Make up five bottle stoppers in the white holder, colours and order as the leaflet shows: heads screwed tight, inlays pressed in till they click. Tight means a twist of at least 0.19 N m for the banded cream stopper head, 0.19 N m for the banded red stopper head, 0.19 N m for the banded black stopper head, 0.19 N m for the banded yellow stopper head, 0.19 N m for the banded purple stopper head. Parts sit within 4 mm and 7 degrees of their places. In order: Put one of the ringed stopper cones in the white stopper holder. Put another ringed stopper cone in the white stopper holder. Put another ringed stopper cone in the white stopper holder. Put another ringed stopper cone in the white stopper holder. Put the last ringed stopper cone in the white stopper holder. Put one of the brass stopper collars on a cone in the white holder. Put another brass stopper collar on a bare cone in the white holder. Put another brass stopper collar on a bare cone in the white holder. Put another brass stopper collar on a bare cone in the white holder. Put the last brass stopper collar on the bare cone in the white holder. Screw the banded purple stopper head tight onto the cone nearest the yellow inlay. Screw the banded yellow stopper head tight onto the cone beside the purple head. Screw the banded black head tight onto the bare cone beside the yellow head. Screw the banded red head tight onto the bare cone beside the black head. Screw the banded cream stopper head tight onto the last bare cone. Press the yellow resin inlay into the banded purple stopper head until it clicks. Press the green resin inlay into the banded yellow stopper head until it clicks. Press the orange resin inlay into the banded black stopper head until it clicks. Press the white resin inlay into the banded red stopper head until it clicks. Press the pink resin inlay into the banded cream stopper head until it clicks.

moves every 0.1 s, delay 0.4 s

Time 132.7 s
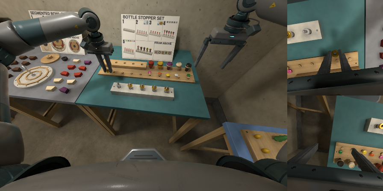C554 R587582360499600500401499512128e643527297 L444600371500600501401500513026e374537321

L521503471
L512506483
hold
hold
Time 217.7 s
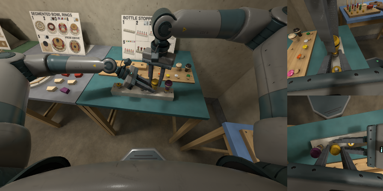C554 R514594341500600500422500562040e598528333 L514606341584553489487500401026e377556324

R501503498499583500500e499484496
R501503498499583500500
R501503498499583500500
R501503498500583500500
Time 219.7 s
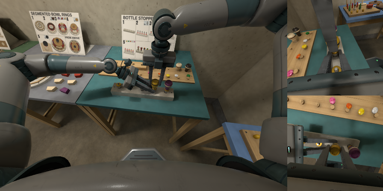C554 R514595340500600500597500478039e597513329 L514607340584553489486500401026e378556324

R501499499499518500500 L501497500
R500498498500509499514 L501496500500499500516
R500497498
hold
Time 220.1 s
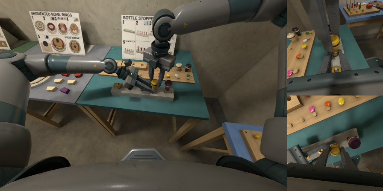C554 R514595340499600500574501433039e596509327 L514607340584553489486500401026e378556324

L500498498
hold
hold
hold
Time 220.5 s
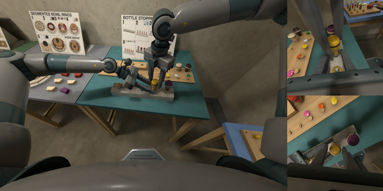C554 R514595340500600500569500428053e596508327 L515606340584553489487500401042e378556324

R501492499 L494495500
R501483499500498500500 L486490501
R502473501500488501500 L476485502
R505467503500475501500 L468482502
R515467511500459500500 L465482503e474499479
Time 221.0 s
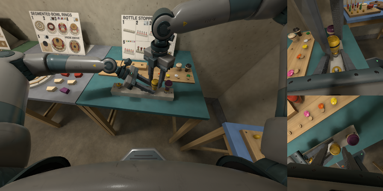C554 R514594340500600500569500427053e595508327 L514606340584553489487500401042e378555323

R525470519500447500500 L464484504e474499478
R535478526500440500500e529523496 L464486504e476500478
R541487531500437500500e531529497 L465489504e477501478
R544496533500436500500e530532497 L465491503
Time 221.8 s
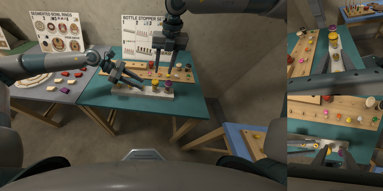C554 R526580350499600500600501504053e607513324 L495598343584553490488500401042e363554311

R544511534501436500500 L477497502
R544511534501436499500 L485497501
R543511533501437499500e514521496
R543512532501438499500e512518496
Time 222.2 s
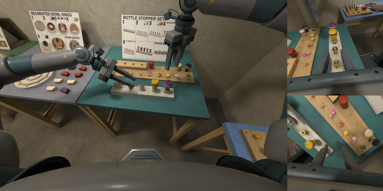C554 R540582361499600499576501565053e616521322 L484596344584553489487500401042e356555304

R543512533501438500500e509514497
R542512533500438500500e507515498
R543511533500438500500
R542511532500438500500
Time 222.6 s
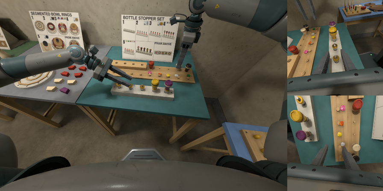C554 R551585370500600500527500596053e619527321 L480596344584553489487500401042e355555302

R542512532501438500500
R540513530501437500500
R538515528501437499500
R528518521501442499500
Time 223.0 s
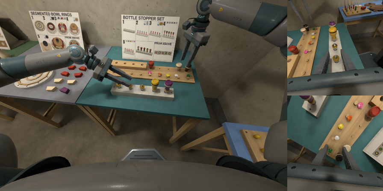C554 R566589382499600499455501589053e623533320 L480595344584553489487500401042e354555302

R517521513501449499500
R508517506501464500500
R503510501501478500500
R501504500
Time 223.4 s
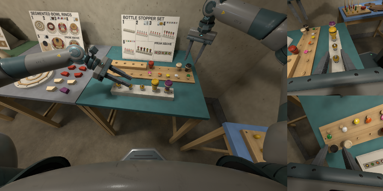C554 R577594391500600499410500544053e623537320 L480595344584553489487500401042e354555302

hold
hold
hold
R498502499
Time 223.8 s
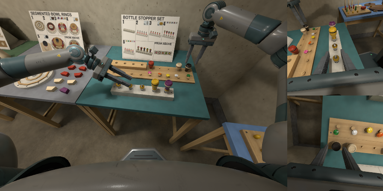C554 R579598392500600500401500514053e624540320 L480595344584553489487500401042e354555302

R496505499
R496509499e496503504
R497513499e497504503
R499517499
R500519499
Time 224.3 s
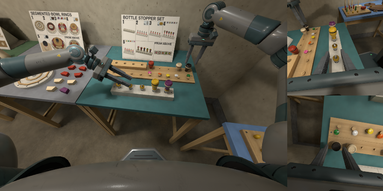C554 R579599393500600500401500513053e624540320 L480595344584553489487500401042e354555302

R500517499
R500513499
R500508499
hold
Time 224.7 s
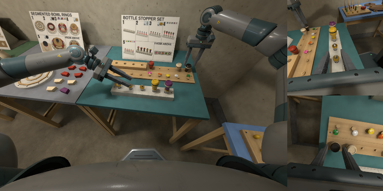C554 R578603393500600500401500513053e623541320 L480596344584553489487500401042e354555302

hold
R500499499500500500460
R500499499500500500460
R500499499500500500460
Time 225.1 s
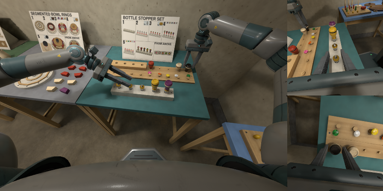C554 R578608393500600500401500513053e624544320 L480596344584553489487500401042e354555302

R500499499500500500490
R500499499500500500490
R500499499500500500490
hold
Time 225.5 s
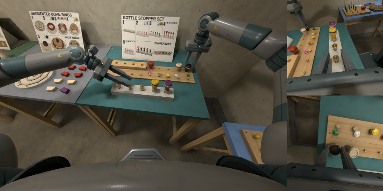C554 R578608393500600500401500513040e624544320 L480596344584553489487500401042e354555302

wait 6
R499499499
hold
hold
R500492499
R500484498
R499474498501496500500
R495467495501492500500
R484461489500484500500
R472458481500479500500
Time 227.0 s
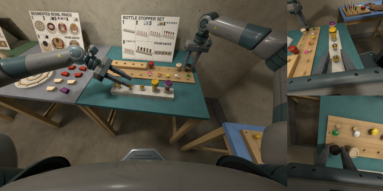C554 R578607393500600500401500513040e623544321 L480596344584553489487500401042e354555302

R458462473500475499500
R449469467500473499500
R443477463499472500500e484486509
R440482462499472500500
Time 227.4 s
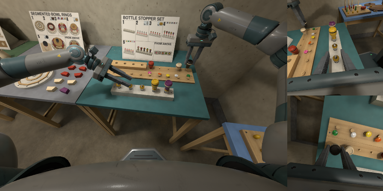C554 R574596390500600500400500500040e623538320 L480596344584553489487500401042e354555302

R439484461499472500500
R439485460499472500500
R439485460499472501500
R439486460499472501500
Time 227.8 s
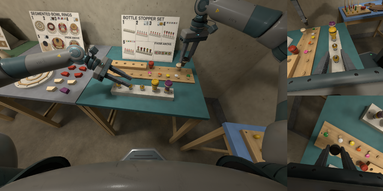C554 R558588381501600501404501472040e619533322 L480596344584553489487500401042e354555302

R439486461499472501500
R439486460500472500500e463489517
R440486460500472500500e461487516
R439486460500472500500
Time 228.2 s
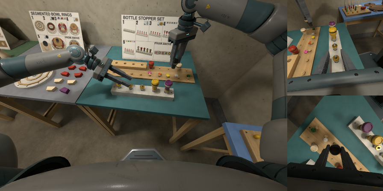C554 R539584369501600500417501445040e612531327 L480596344584553489487500401042e355555302

R440490460499472501500
R441497461499472501500
R445510464499472501500
R451522468500473500500
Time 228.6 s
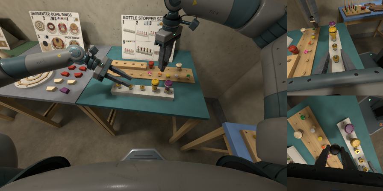C554 R523580359501600501434501425040e603528331 L480596344584553489487500401042e355555302

R463528475500476500500
R475527482500481501500
R487518490500488501500
hold
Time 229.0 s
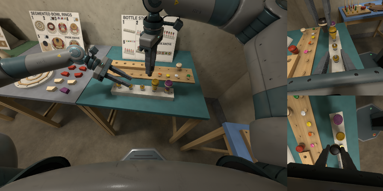C554 R503581346500600500462500407040e586527337 L480596344584553489487500401042e355555302

hold
hold
hold
hold
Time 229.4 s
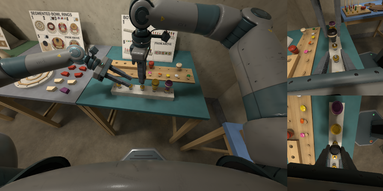C554 R497588342500600500477500403040e581531339 L481596344584553489487500401042e355555302

hold
R502499499
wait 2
R502503500
R502507500e502503500
R502510500
R502509500
R501508499
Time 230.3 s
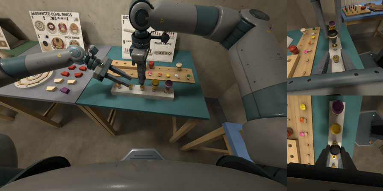C554 R497588342500600500479500402040e581532339 L480596344584553489487500401042e355555302

R501508499
R501507499
R501505499
hold
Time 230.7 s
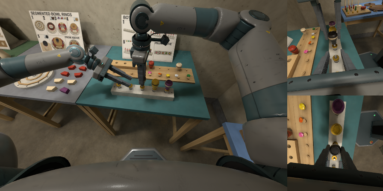C554 R497591342500600500479500402040e581532339 L480596344584553489487500401042e355555302

hold
R501503499500523500500
R501504499500546500500
R501505499500566500500
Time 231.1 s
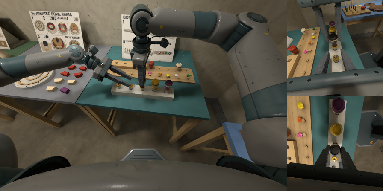C554 R497593343500600500479500402040e581534339 L480595344584553489487500401042e355555302

R501505499500574500500e502490498
R502505499500578500500
R502505499500579500500
R502505499500580500500
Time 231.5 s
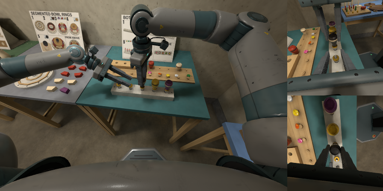C554 R497593343500600500455500411040e581533339 L480595344584553489487500401042e355555302

R502505499500580500500
R502505499500581500500e498489498
R501505499500582500500e499486497
R501505499500583500500e499486497
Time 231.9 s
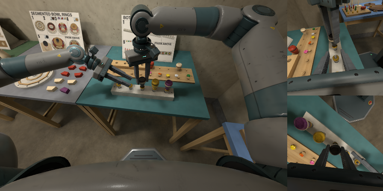C554 R497593343500600500404500471040e582529339 L480596345584553489487500401042e355555302

R501505499500583500500e499484496
R502505499500583500500
R502505499500584500500
R502505499500584500500
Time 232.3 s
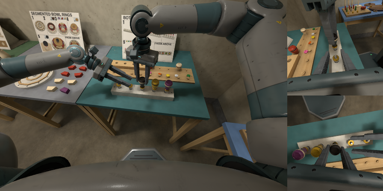C554 R497593343500600500421500561040e581524338 L480596345584553489487500401042e355555302

R502505499500584500500e497485496
R502505499500584500500e497482495
R502505499500584500500e496481494
R502505499500584500500e494481494
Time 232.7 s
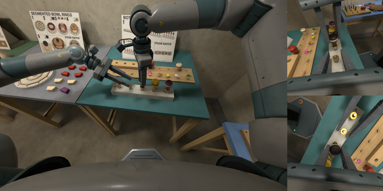C554 R497593343500600500485500599040e581520336 L480596345584553489487500401042e355555302

R501505499500584500500e494480493
R501505499500584500500e493479493
R501505499500584500500e492480493
R502505499500584500500e491478492
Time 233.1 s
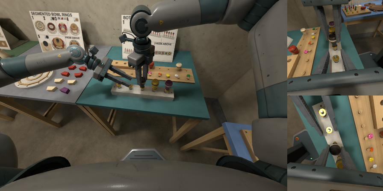C554 R497593343500600500567500574040e581514335 L480596345584553489487500401042e355555302

R502504499500583500500e490477491
R502504499500583500500e489476490
R502504499499583500500e487475489
R502503499499571500500e487478490
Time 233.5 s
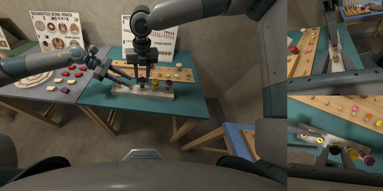C554 R497593343500600500599500485040e579505331 L480596345584553489487500401042e355555302

R502501499500551500515
R502500498500530499510
hold
hold
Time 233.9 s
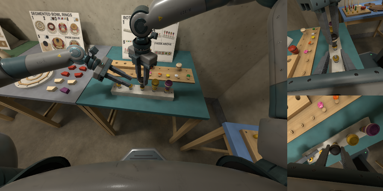C554 R497593343499600500554500416040e576497328 L480596345584553489487500401042e355555302

hold
hold
hold
R500499500500476500500
